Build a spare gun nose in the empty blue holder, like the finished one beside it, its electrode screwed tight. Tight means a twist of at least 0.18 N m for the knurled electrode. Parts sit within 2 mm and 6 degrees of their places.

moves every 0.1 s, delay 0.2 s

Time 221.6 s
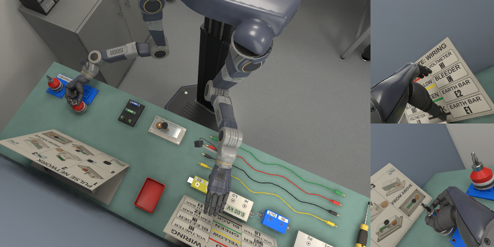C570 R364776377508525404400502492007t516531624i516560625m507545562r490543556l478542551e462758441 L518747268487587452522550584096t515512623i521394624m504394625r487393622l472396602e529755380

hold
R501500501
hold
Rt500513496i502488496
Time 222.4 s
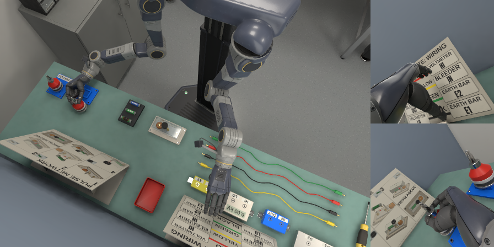C570 R364777379511517402401500489008t516530624i516561625m507545562r490543556l478542551e461758441 L518747268487587452522550584096t515512623i521394624m504394625r487393622l472396602e529755380

Rt500497500i500504500
Rt499488500i499513500m500499505r500498504l500498504
Rt499481499i499517500m500499506r500499504l500499503
Rt499486500m500500506r500498507l501498506
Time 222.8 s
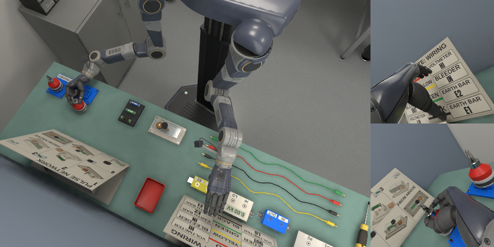C570 R364777379511517402401500489015t516526624i516566625m507545562r490543556l478542551e460758441 L518747268487587452522550584096t515512623i521394624m504394625r487393622l472396602e529755380

Rt499494500m500500506l500499503
Rm500500506r500500504l500500502
Rr500500502l500500502
Rt500501500r500500502
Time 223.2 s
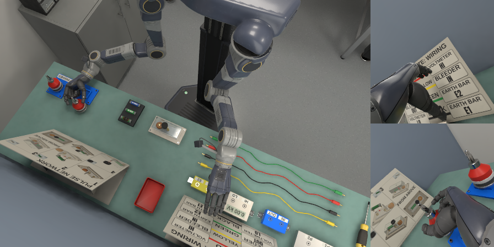C570 R364777379511517402401500489037t515510624i515581625m507544571r490540563l478539556e460758441 L518747268487587452522550584096t515512623i521394624m504394625r487393622l472396602e529755380

hold
Rr500500501l500500502
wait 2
R500498506t500493500i500508500
R500496513
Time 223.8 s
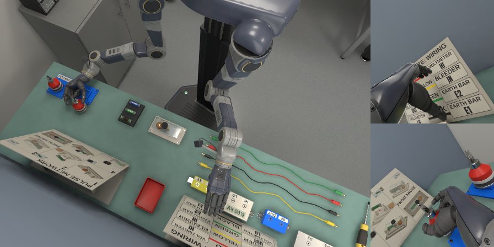C570 R364777379511517402401500489036t515511624i515581625m507544574r490541565l478539559e460758441 L518747268487587452522550584096t515512623i521394624m504394625r487393622l472396602e529755380

R499492519
R498488521
R499485516503497502500
R500484507506494505500
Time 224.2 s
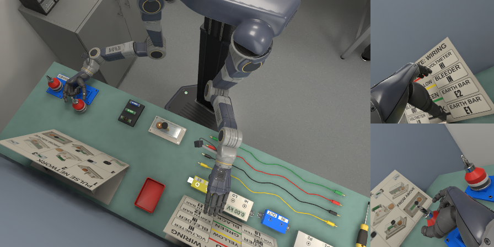C570 R363775385511517402401500489046t515505624i515589625m507544574r490541566l478540560e461758441 L518747268487587452522550584096t515512623i521394624m504394625r487393622l472396602e529755380

R499484502508492508500
R500486501510490510500
R501487500511489510500
R501487500511490510500
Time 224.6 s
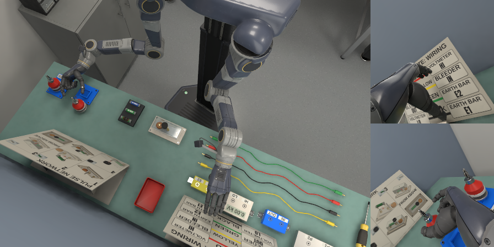C570 R363768388518528406402493479047t515505624i515589625m507544574r490541566l478540560e456757441 L518747268487587452522550584096t515512623i521394624m504394625r487393622l472396602e529755380

R501488500511490510500
R502489499511489510500
R502489498511489510500
R502490498512490510500
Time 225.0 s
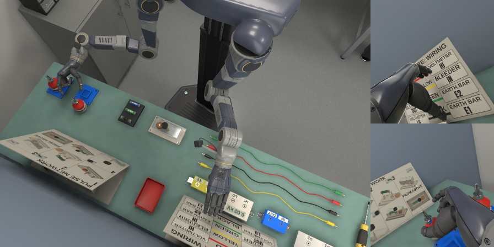C570 R364764388526547415409484463047t515505624i515589625m507544574r490541566l478540560e449756441 L518747268487587452522550584096t515512623i521394624m504394625r487393622l472396602e529755380

R502490497512490510500
R502490497511489510500e484496504
R502491497511489510500
R503492496511489510500
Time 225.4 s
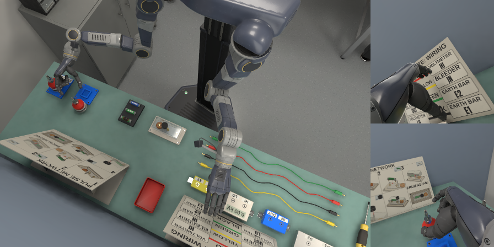C570 R364761387530565430419479445047t515505624i515589625m507544574r490541566l478540560e442755441 L518747268487587452522550584096t515512623i521394624m504394625r487393622l472396602e529755380

R503493495511489510500
R503494495511490510500
R503494495511490510500
R503495494511489510500
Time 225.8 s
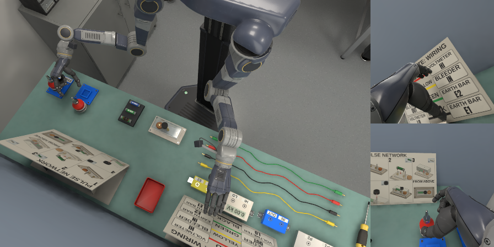C570 R365759386529580447433478429047t515505624i515589625m507544574r490541566l478540560e436753442 L518747268487587452522550584096t515512623i521394624m504394625r487393622l472396602e529755380

R502495494511489511500
R502497493511490510500
R502497493511490510500
R502498493511489510500
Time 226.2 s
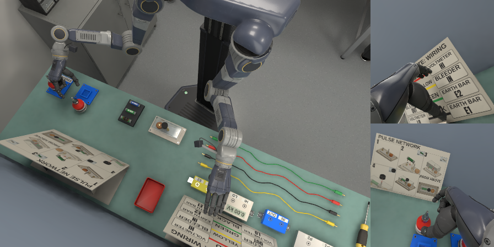C570 R365757384523591466448482416047t515505624i515589625m507544574r490541566l478540560e431750441 L518747268487587452522550584096t515512623i521394624m504394625r487393622l472396602e529755380

R502499493511489510500
R502499493511490510500
R501500494510491510500
R501500494509491509500
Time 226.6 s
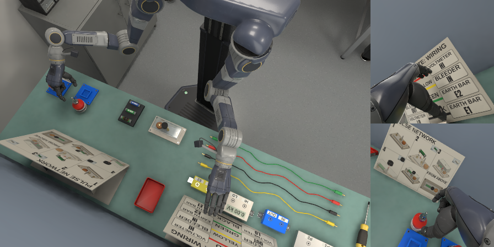C570 R365757382513598485465490407047t515505624i515589625m507544574r490541566l478540560e426748440 L518747268487587452522550584096t515512623i521394624m504394625r487393622l472396602e529755380

R501501493508493507500
R500501494505495505500
R500501497
R501500500501499501500
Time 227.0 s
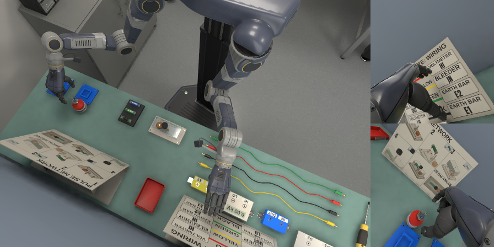C570 R365758379502600499476500403047t515505624i515589625m507544574r490541566l478540560e424746439 L518747268487587452522550584096t515512623i521394624m504394625r487393622l472396602e529755380

hold
hold
R501499500
Rt500498501i501503501m499500505
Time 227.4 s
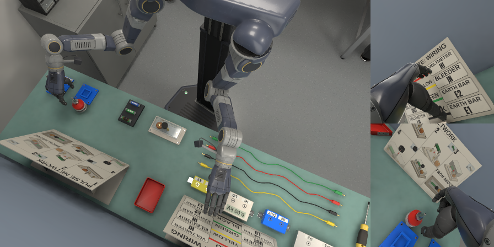C570 R365758379500600501478501402047t515505624i515589625m507544574r490541566l478540560e423746438 L518747268487587452522550584096t515512623i521394624m504394625r487393622l472396602e529755380

Rt500493501i504508501m499501521
Rt500488500i506510500m498522542
Rt500486498i506510499m500555544
Ri505509498m501554529
Rm502541509
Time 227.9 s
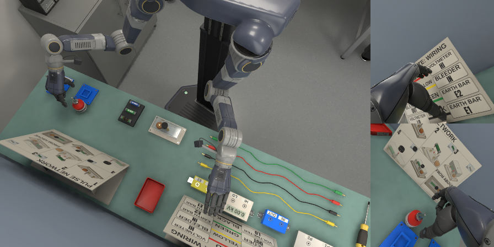C570 R365758379500600501478501402074t515493624i520600626m504564616r490541566l478540560e423746438 L518747268487587452522550584096t515512623i521394624m504394625r487393622l472396602e529755380

Rm501518500
Ri501501500
hold
hold
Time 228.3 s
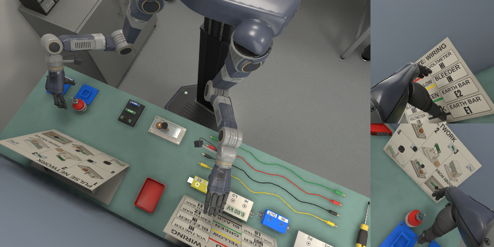C570 R365758379500600501478501402096t515488623i523606624m506605625r490541566l478540560e423746438 L518747268487587452522550584096t515512623i521394624m504394625r487393622l472396602e529755380

hold
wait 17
R502508501t500506501i500498501m500497500
R502517501499500500500t500516501i500489501m500489500
R502523501t500516501i500489501m500487500
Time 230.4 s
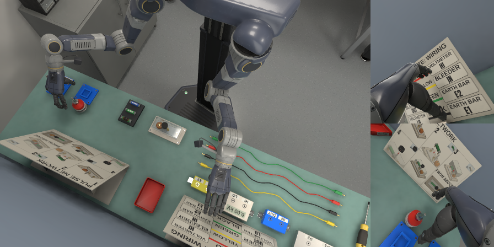C570 R365759379500600500478500402096t515488623i524606624m506606625r490541566l478540560e424746439 L518747268487587452522550584096t515512623i521394624m504394625r487393622l472396602e529755380

R501524501t500513500i500488500m500488500
R501523501t500513500i500489500m500488500
R501520501t500515500i500489500m500488500
R501514501t500509500i500489500m500488500
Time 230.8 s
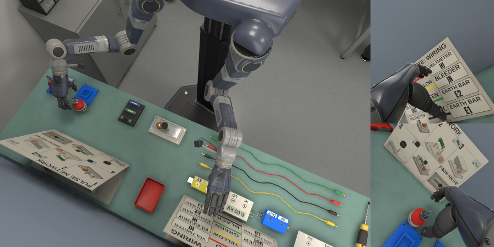C570 R365769379500600500478500402071t515506624i524592625m506592625r490541566l478540560e429749439 L518747268487587452522550584096t515512623i521394624m504394625r487393622l472396602e529755380

R501509500t500505500i500489500m500489500
R501505500t500502500i500495500m500495500
Rt500502500i500495500m500496500
Rt500503500l501500500
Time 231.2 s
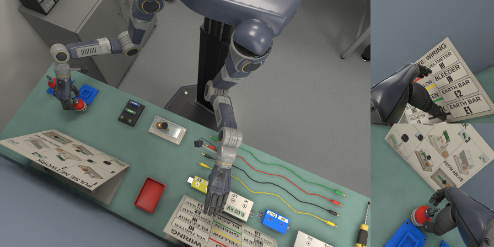C570 R365775379500600500478500402045t515517624i524578626m506577625r490541566l478540560e431750440 L518747268487587452522550584096t515512623i521394624m504394625r487393622l472396602e529755380

Rt500501500
Rt501504499i500497499m500497499
Rt500506500i500492500m500493500
Rt500511500i500488500m500489500
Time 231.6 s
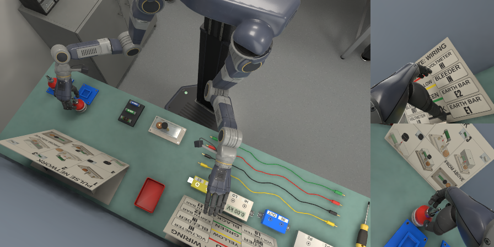C570 R365775379500600500478500402039t515520624i524574625m506574625r490541566l479540560e431750440 L518747268487587452522550584096t515512623i521394624m504394625r487393622l472396602e529755380

Ri500489500m500489500
Rt500509500i500494500m500495500
Rt500498500i500499500m500495500
Rt501506498i499496499m500497499l500500499
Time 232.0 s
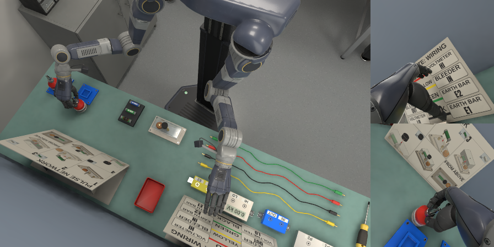C570 R365775379500600500478500402020t515529625i524563626m506564625r490541566l479540560e431750440 L518747268487587452522550584096t515512623i521394624m504394625r487393622l472396602e529755380

Rt501515495i499492497m500493497r500500497l500500497
Rt501517495
Rt501515496
Rt501515496i498492498m500494498r500500497l501500498
Rl501501498
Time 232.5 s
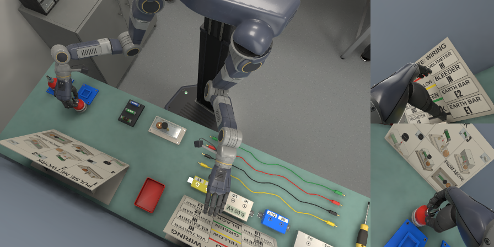C570 R365775379500600500478500402017t515530624i524562625m506563625r490541563l479540557e431750440 L518747268487587452522550584096t515512623i521394624m504394625r487393622l472396602e529755380

Rr500500497l501501498
Rr500500497l500500498
hold
R501498501t501516495m500493497r499501497l500500498
R501497501
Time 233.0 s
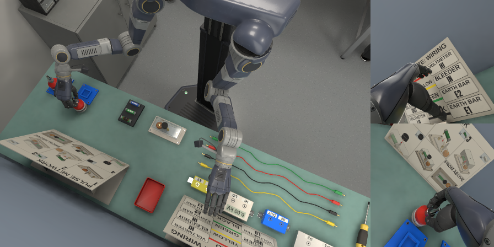C570 R365775379500600500478500402018t515530624i524562625m506563625r491541559l479540554e431750440 L518747268487587452522550584096t515512623i521394624m504394625r487393622l472396602e529755380

R501495500t502517495i499491497m500492497l500501498
R501494500t502519494i499490497m499491496r500501499
Rt502521493i498489496m499490496l500501499
Rr500501499
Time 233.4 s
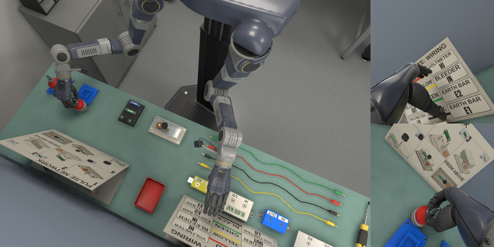C570 R365775379500600500478500402017t515530624i524562625m506563625r490541557l479541552e431750440 L518747268487587452522550584096t515512623i521394624m504394625r487393622l472396602e529756380

Rr500501499
hold
hold
R501495501
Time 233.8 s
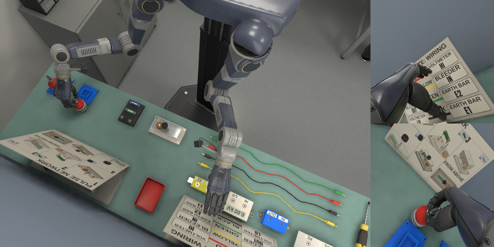C570 R365774379500600500478500402017t515530624i524562625m506562625r490543556l478542551e430750440 L518747268487587452522550584096t515512623i521394624m504394625r487393622l472396602e529756380

R502492501
R502489503500501500500
R502485506500502500500
R503485509500506500500
R503488511500509500500
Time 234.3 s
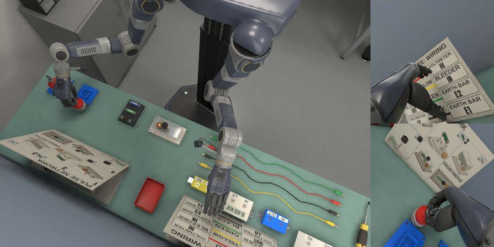C570 R365771380500600500477500403017t515530624i524562625m506562625r490543556l478542551e430750440 L518747268487587452522550584096t515512623i521394624m504394625r487393622l472396602e529756380

R504491512500511500500
R504492513500511500500
R504494514500510500500
R503495514500510500500
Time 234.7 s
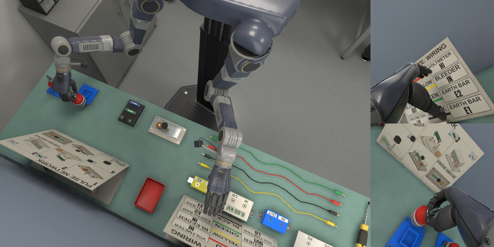C570 R366767384500600500464500407016t515531624i524562625m506562625r490543556l478542551e434752441 L518747268487587452522550584096t515512623i521394624m504394625r487393622l472396602e529756380

R504496514501510500500
R504498515501510500500
R504499515500511500500
R504500514500512500500
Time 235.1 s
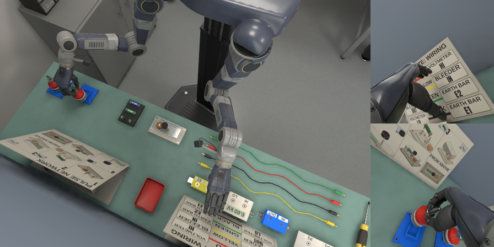C570 R367766390500600500450500413016t515531624i524562625m506562625r490543556l478542551e439754442 L518747268487587452522550584096t515512623i521394624m504394625r487393622l472396602e529755380

R503502512500512500500
R503503510500511500500
R503504507500507500500
R502503505
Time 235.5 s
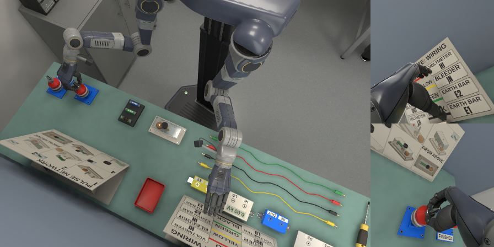C570 R368767396501600500435500424016t515531624i524562625m506562625r490543556l478542551e445755442 L518747268487587452522550584096t515512623i521394624m504394625r487393622l472396602e529755380

R501501503501501500500
R501499501
hold
hold
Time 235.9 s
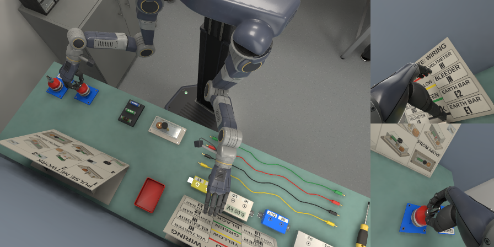C570 R369769398501600500432501427016t515531624i524562625m506562625r490543556l478542551e446756442 L518747268487587452522550584096t515512623i521394624m504394625r487393622l472396602e529755380

hold
R501498500
hold
R501498500499499501500
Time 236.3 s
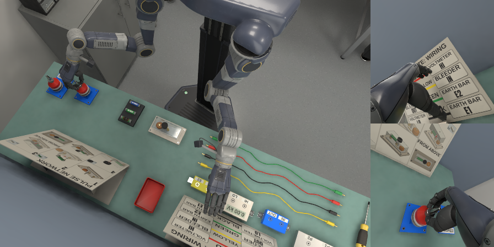C570 R369769398501600500432501427016t515531624i524562625m506562625r490543556l478542551e446756442 L518747268487587452522550584096t515512623i521394624m504394625r487393622l472396602e529755380

R502499501498497502500
R502500501498496502500
R501501501499496501500
R501502501500496500500
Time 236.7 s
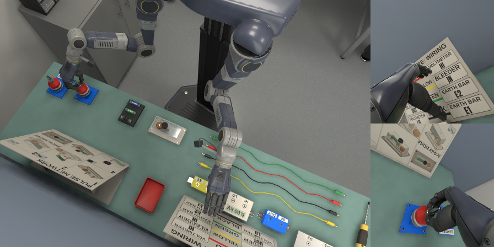C570 R369769398499600499434498425016t515531624i524562625m506562625r490543556l478542551e447756443 L518747268487587452522550584096t515512623i521394624m504394625r487393622l472396602e529755380

R501502501500497500500
R501501500500500501500
R501499500500506501500
R502499500500509500500
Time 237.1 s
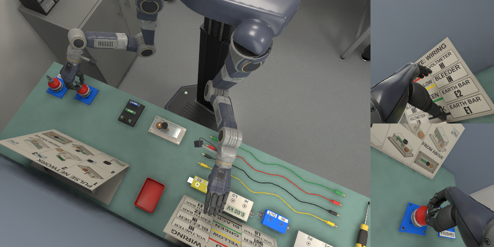C570 R369771398499600498438498422016t515531624i524562625m506562625r490543556l478542551e448756443 L518747268487587452522550584096t515512623i521394624m504394625r487393622l472396602e529755380

R502499500500510500500
R501499501500508500500m500489495
hold
hold
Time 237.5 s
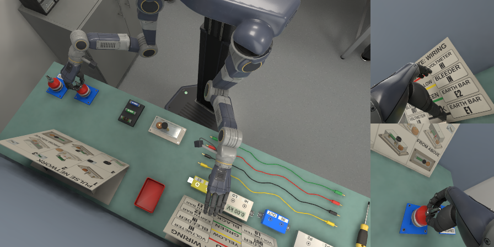C570 R369771397498600499428498430016t513531624i524561625m506563625r490543556l478542551e450757442 L518747268487587452522550584096t515512623i521394624m504394625r487393622l472396602e529755380

R501499501500497500500
R501500501500493500500
R501500501500492500500
R501500500500493500500
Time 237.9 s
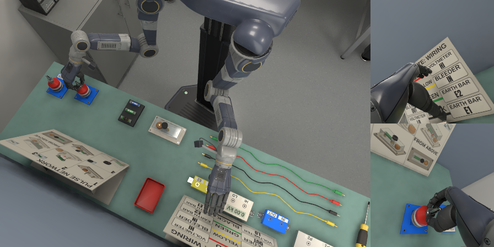C570 R369771398498600498429498430016t513531624i524561625m506562625r490543556l478542551e450757442 L518747268487587452522550584096t515512623i521394624m504394625r487393622l472396602e529755380

R501501500500499500500
R501501501500504500500
Rt505521493
hold
